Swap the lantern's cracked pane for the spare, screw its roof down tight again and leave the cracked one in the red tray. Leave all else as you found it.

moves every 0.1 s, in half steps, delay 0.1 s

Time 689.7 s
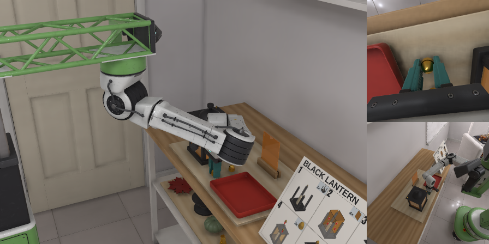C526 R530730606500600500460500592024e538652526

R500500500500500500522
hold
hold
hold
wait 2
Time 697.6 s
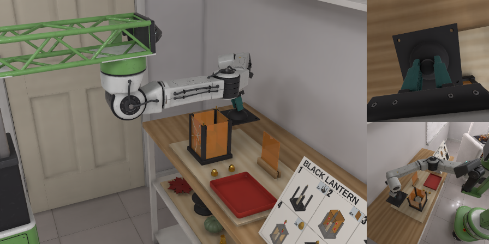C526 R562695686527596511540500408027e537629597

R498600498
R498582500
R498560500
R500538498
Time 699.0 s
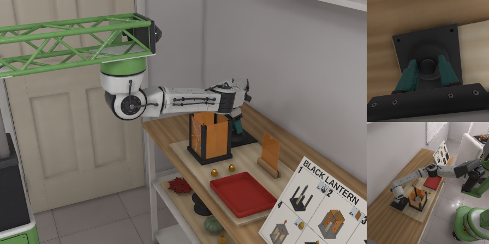C526 R562720686527596512540500408042e533644600

R498496498
R494480497
R489460495500498500500
R485434494502490500500
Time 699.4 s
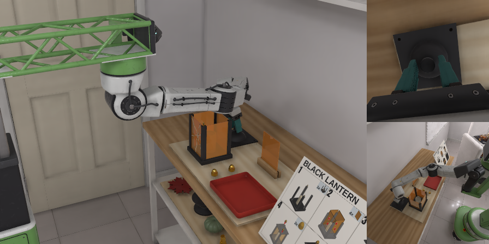C526 R561718685527596512540500408042e533644599

R483414494504482499500
R488400498506470499500
R490396499509460495500
R487396494509452491500
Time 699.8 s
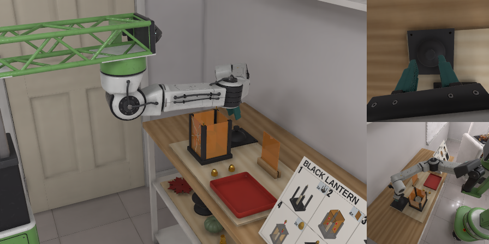C526 R558696685526594522558503419042e540632590

R478400485506448485500
R464410470498444484500
R452420458488442483500
R441438445482440484500
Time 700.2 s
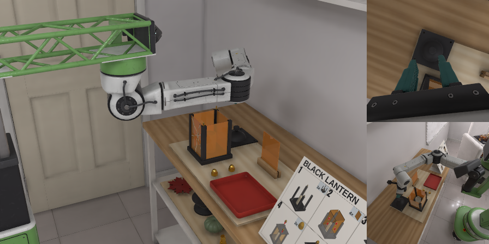C526 R551677679525592531586494449042e544621578

R431456436480438484500
R429474431480438486500e507476457
R424488429477442491500
R422498427472446500500
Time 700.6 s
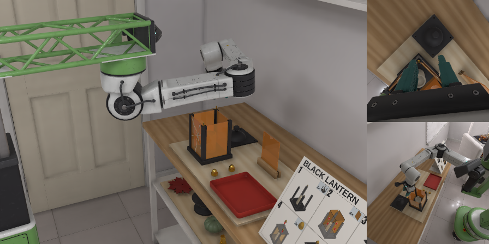C526 R538670666522593529597481487042e545615570

R424502427465450507500
R426502427464456515500
R427504431466462518500
R438510441472470518500
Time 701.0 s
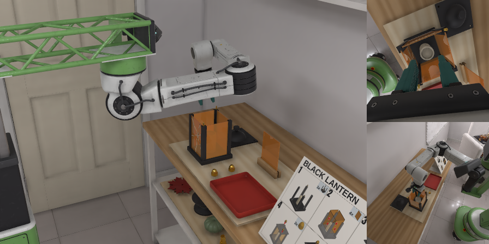C526 R522670651509599512596488526042e545612567

R452518456479480513500
R472528473489488509500
R489532489495494505500
R498522498
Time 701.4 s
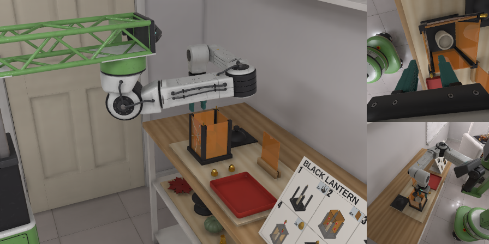C526 R513676643500600501592499540042e546615566

hold
hold
R500500500
R500504500500500500482
R500522500
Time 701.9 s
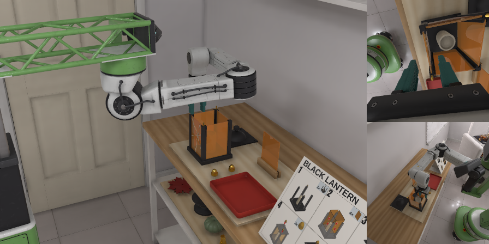C526 R513677643500600500592500540042e546616567

R500540500
R498550500
R498552500
R500544500
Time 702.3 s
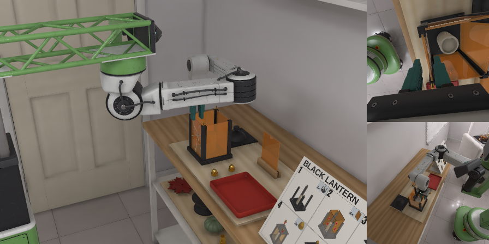C526 R513687643500600500592500540024e546622567

R500534500
R500518500
R500506500
hold
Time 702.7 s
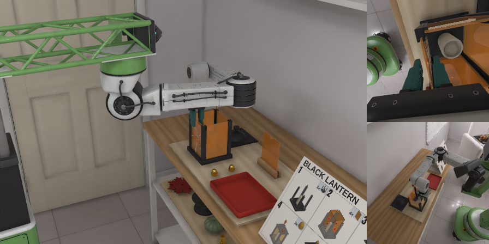C526 R513692643500600500592500540024e546624568

hold
R500498500500500500476
hold
hold
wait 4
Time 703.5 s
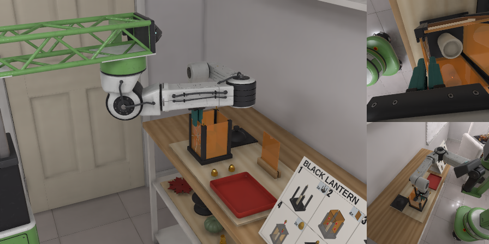C526 R513692643500600500592500540003e546624568

hold
R498488500
R498468500
R500444500
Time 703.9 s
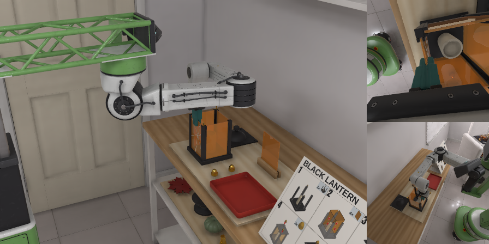C526 R513691643500600500592500540003e546624568

R500424498
R500414500
R500410500e496456499
R500410500
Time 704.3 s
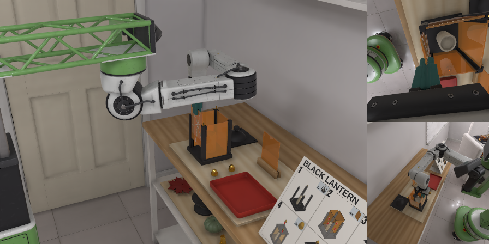C526 R513676643500600500592500540003e546615567

R500412500
R500412500
R500412500
R500412498500502500500
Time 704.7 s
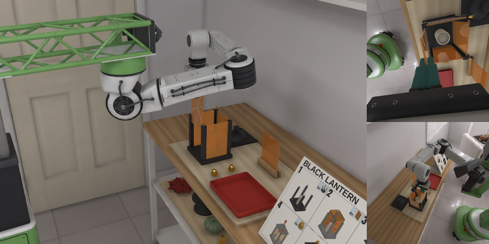C526 R513657643500600500592500540003e544605566

R502414498498504500500
R510428485496508499500
R519450463494512497500
R534474437491520495500
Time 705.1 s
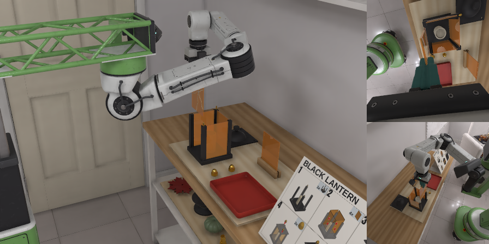C526 R514640642500600499593500537003e542596566

R546490417487528492500
R552498405485536490500
R554502402484542486500
R556510402482544484500
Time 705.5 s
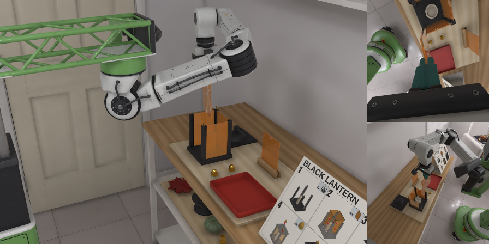C526 R524637623505599488599496515003e540590548

R554520402482546482500
R552530405481550478500
R549540409481552474500e488494455
R546552417482550472500e492500467
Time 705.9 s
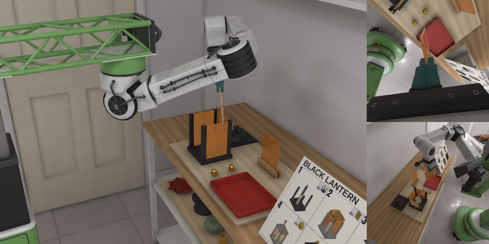C526 R535641604512596474598484485003e537587537

R542564422484550470500
R537572431484548468500
R533580441485546466500
R528588450487542465500
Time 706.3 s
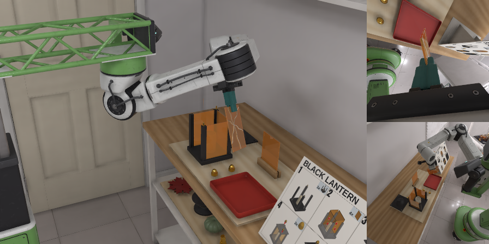C526 R544654588519588457580460455003e536588532

R524592455489538465500
R523592459490536467500
R519594463492532471500
R518594465492526473500e518538532
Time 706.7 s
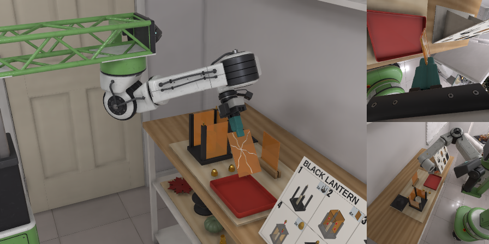C526 R550674577525578443551439439003e540595535

R516588468495520476500e516540528
R513572478496512484500e513540521
R507556489499506492500e510536513
R502532498e505526509
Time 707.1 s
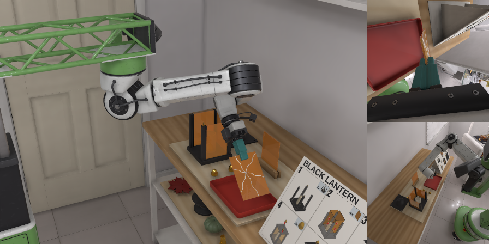C526 R554695570528571436530430436003e544607541

R498512500
hold
R500498500
hold
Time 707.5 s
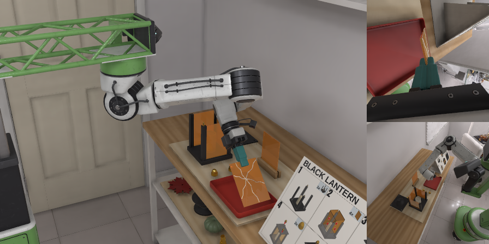C526 R554698570529571436529430435003e544608541

R500506500
R500518500498502500500
R500526500
R500524498
R498520500
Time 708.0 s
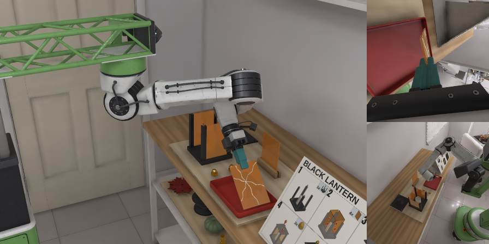C526 R554702570528571435529429435003e545612542

R498516500
R500510500
R500504500
R500500500
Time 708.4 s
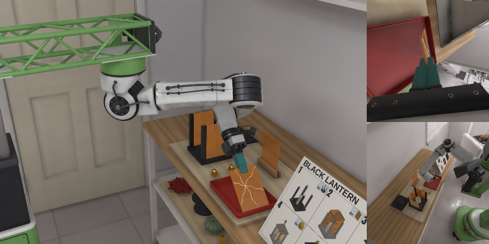C526 R554705570528571435529429435003e545614543

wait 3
R500500500500500500540
R500500500500500500540
R500500500500500500540
R500500500500500500540
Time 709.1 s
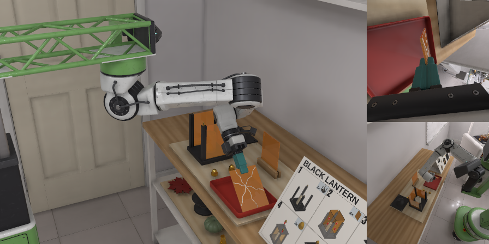C526 R554705570528571435528429435003e545614543

R500498500500500500540
R500498500500500500540
R498498500500500500540
R498500500500500500540
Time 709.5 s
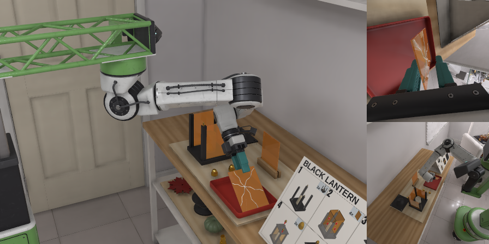C526 R554705570528571435528429435037e545614543

R500500500500500500540
R500498498500500500537
R500498498
hold
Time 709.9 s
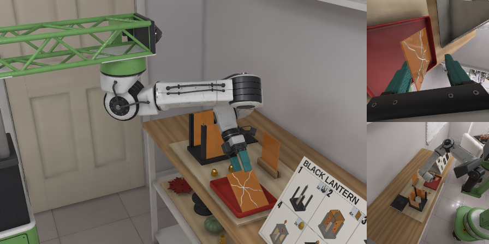C526 R554705570528571435528429435075e545614543

hold
hold
R498502502502500500500
R497514506508500503500
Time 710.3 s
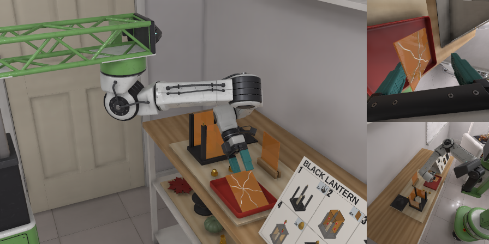C526 R554705570528571435528429435090e545614543

R496530513515500506500
R494546515521500509500
R492558517528500513500
R492558517532500514500
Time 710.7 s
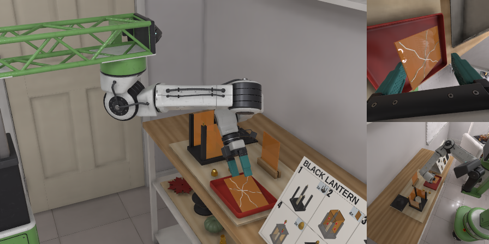C526 R553713573524579444532439427090e545617540

R492550517530498512500
R490530517528498511500
R490506519523500509500
R494478513515500506500
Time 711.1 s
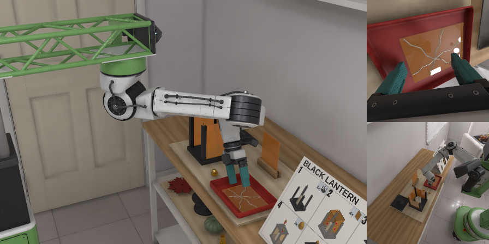C526 R551722577517591462537459417089e543624530

R499454506506498503500
R507432507510488503500
R514418516518478502500
R519418522524466499500
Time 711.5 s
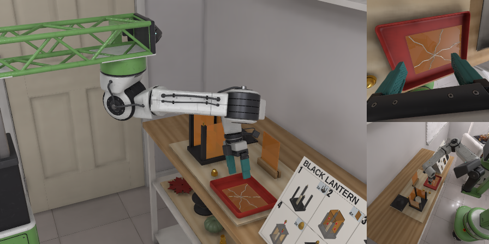C526 R552708579517595474545469416089e540615521

R524426527528458496500
R528432531525452493500
R530434532523448489500
R535432538514440486500
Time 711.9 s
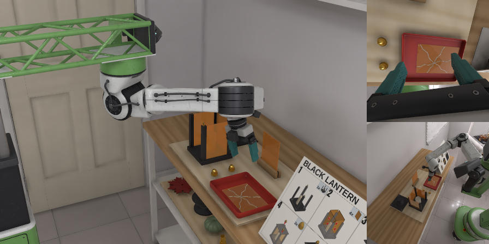C526 R557695585525597496567480429089e535608513

R544432543504434485500
R553434552491426489500
R559440555479422495500
R560454557474426505500
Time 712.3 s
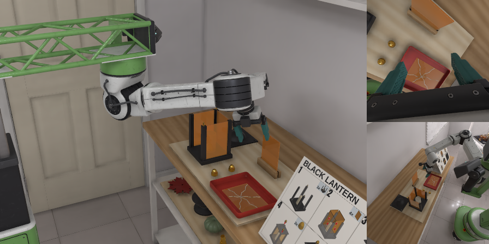C526 R567681595531595510592473471089e532601511

R558468557474432515500
R558480557475440523500
R556490557479446527500
R549502550487458526500
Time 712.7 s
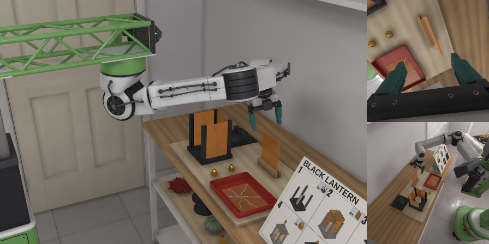C526 R581674609511599502596488526089e542604532

R539516539493468521500
R525528523498482512500
R511532509499492506500
R502520500
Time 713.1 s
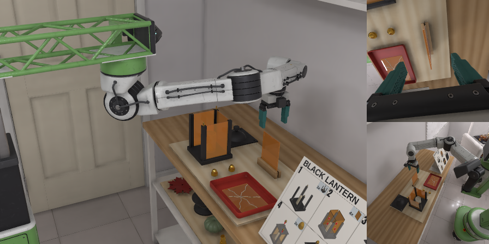C526 R586679614500600500592500540089e545610543

R500506500
hold
R500500500
R500502500502500498460
R500514500502500500460
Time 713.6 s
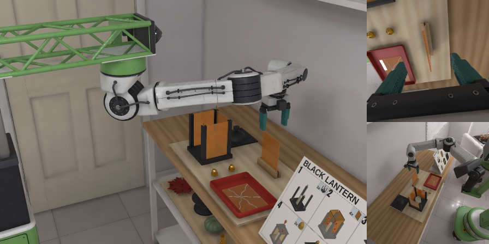C526 R587680614500600500591500541089e545612544

R498530500500500500460
R498544502
R498550502
R498546502500502500460
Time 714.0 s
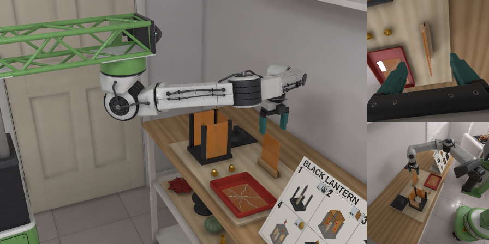C526 R586688615500600500591500541076e546616544

R498538500500502500460
R500528500500500500461
R500524498
R500514500
